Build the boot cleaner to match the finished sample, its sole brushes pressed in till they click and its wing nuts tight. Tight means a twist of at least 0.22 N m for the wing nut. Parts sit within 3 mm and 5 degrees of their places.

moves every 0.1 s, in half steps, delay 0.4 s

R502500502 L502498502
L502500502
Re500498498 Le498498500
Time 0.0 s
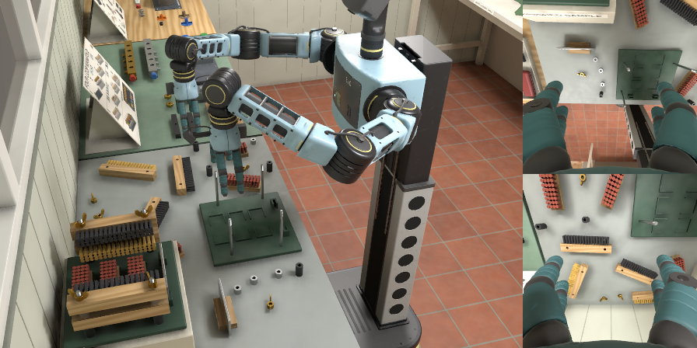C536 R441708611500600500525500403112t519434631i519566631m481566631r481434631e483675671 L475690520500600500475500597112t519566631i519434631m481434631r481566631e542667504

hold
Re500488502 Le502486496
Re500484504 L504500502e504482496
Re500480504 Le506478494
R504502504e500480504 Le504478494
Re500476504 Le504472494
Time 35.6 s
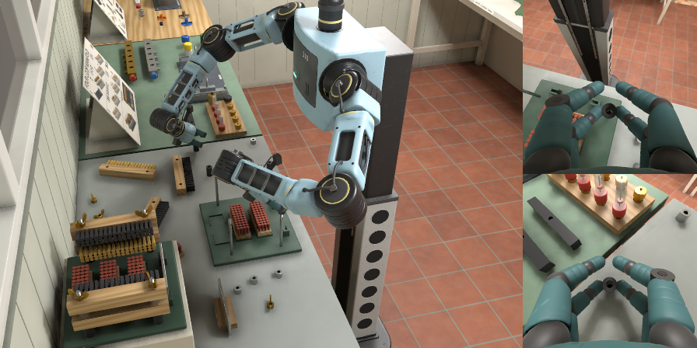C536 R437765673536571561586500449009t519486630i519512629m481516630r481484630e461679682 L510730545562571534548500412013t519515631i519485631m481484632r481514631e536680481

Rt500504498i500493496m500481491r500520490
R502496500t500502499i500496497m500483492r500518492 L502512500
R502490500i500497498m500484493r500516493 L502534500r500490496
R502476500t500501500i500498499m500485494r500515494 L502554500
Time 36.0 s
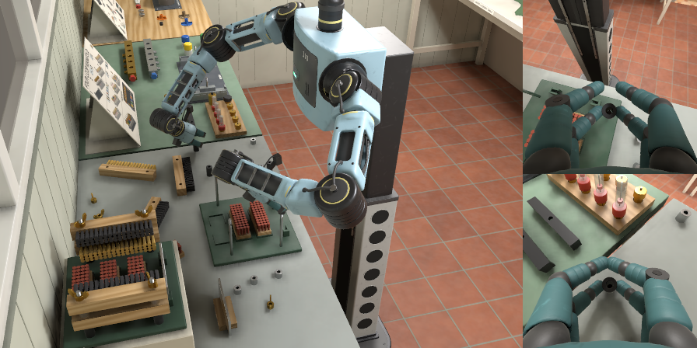C536 R437765673536571561586500449000t519492627i519503625m481514630r481485630e461679682 L510730545562571534548500412013t519515631i519485631m481485632r481514631e536680481

R502460502 L502564500
R502448502 L502568502500500500500
R502444500m500486494r500515494 L504568502
R502452500i500498499r500514494e496472514 L502568500
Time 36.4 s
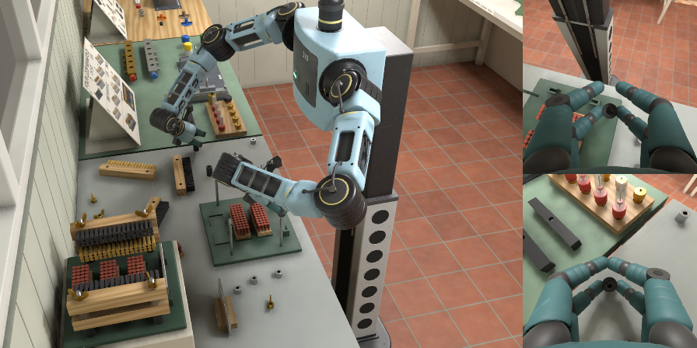C536 R437764673536571561586500449000t519491627i519504626m481514630r481485630e461679682 L510733545562571534548500412013t519515631i519485631m481485631r481515631e536681481

Rt500501500m500487495 L502568500
Ri500499500r500513495 L502570500r500489496
Rm500488495 L502568500
Rt500500499i500499500r500512495 L504560500
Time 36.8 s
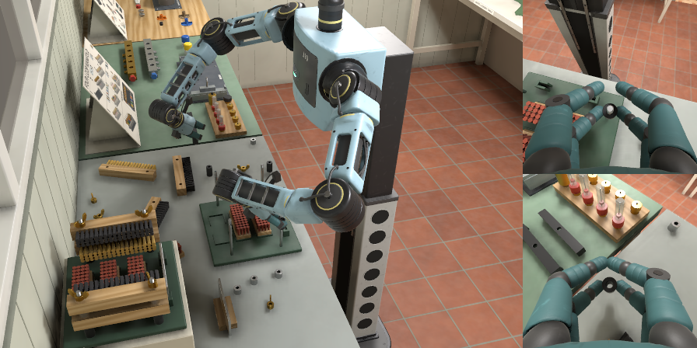C536 R437756673536571561586500449000t519491628i519504626m481514630r481485630e461675686 L510745545563570534548500412013t519515631i519485631m481485631r481515631e536685484

Rt500499500i500500499m500489496 L502542500
R504498502i500501500r500511496 L502524502
Rt500502500i500498499m500487495r500514495
Rt500503499i500496498m500485493r500516493
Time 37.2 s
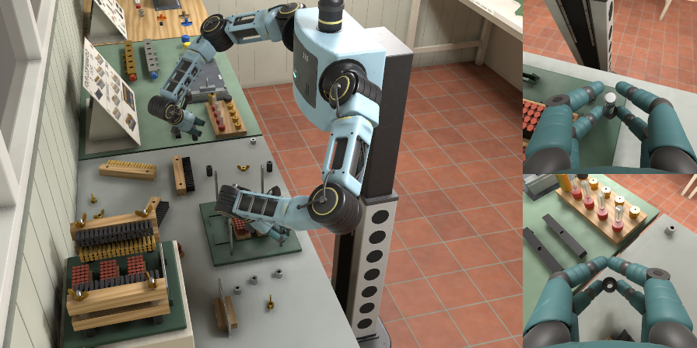C536 R437753673536571561586500449000t519491628i519505626m481515630r481485630e461673687 L510757545563570534548500412013t519515631i519485631m481485631r481515631e535689486

hold
Ri500497499m500486494r500515494 Lr500488497
Rt500501500i500499500m500487495r500514495
R504496498t499500500m500488495r500513495 Lt500506500i500494500m500504497r500494497
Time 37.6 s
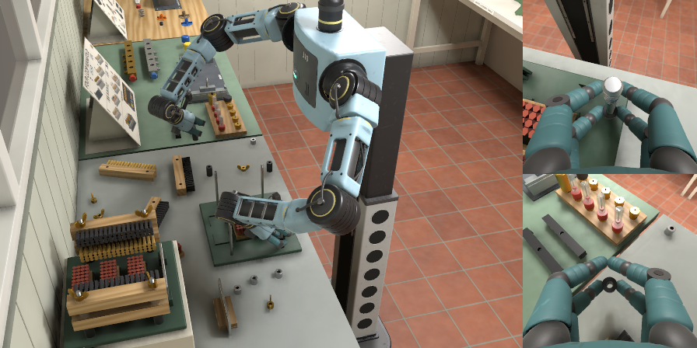C536 R437753673536571561586500449000t519490628i519505626m481515630r481485630e461673687 L510761545562570534548500412013t519515631i519485631m481486631r481515631e534692488

R518476496t500499500i500499500m500489496r500512495 L502500498t500518500i500482500m500490498r500508498
R534450494i500500499 L500498498t500521500i500479500m500482499r500516499
R558418488i500501500m500490496r500512495e512454542 L496492496m500480499r500520499
R578394480t500501499i500499499m500488495r500513494e510430542 L490482494500500502500m500485501r500515501
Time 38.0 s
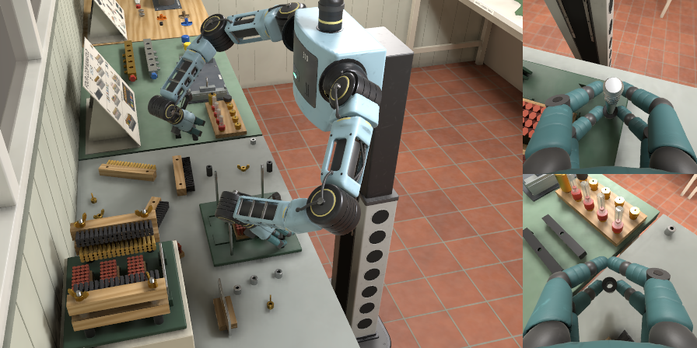C536 R437753673536571561586500449000t519491628i519504626m481514630r481485630e461673687 L510761545562571534548500412014t519515631i519485631m481486631r481515632e534691488

R594378470t500503499i500497499m500486494r500515494e508414536 L482466486496500506500r500509501
R602374460t500503499i500495498m500484493r500516493e506412526 L474448480492498514500
R604374448t500504498i500494497m500483492r500518492e502422510 L462420474486494526500e502476488
R604380438t500503499i500495498m500483493r500517493e494426492 L450400472480490538500m500499501e514440464
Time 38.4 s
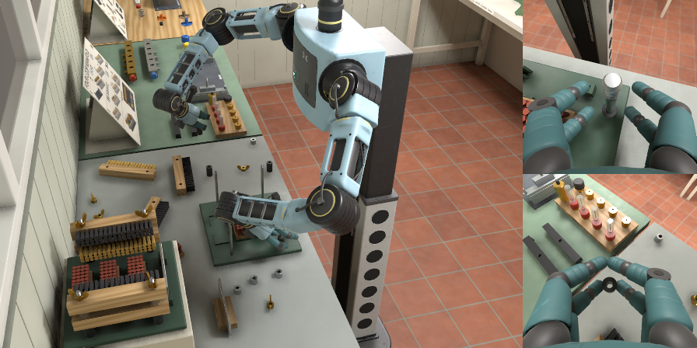C536 R443744672535571561586500449000t519490628i519505626m481515630r481485630e462669692 L509760545562571534548500412054t519536631i519466631m481468630r481531630e534691488

R604388426t500502499i500497498m500484493r500516493e482426468 L428390476476488542500
R602398414m500485493e472430448 L406392482476490542500
R598412398502504496500i500497499m500485494e462428416 L384402487478490536500
R593428384r500515494e456442392 L368412491480492532500
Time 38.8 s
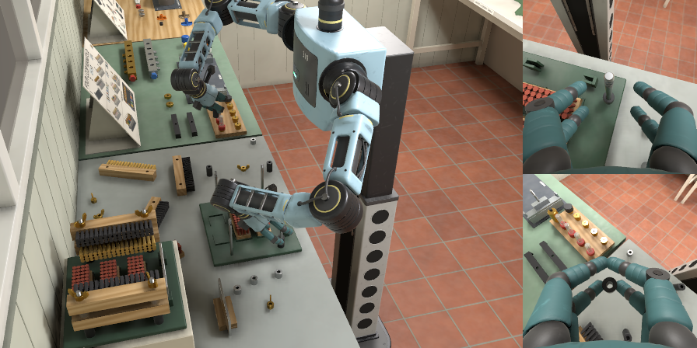C536 R460724664534572560586501450000t519491627i519503626m481514630r481485630e464655697 L504751542555578531549500413057t519537631i519464631m481463631r481537631e535687485

R587452370e455462368 L360422495482492528500
R579474358r500516493e461482348 L356430497484492526500
R567502350e469506338 L354438501484494524500
R555526346498504498500 L352444501484494524500
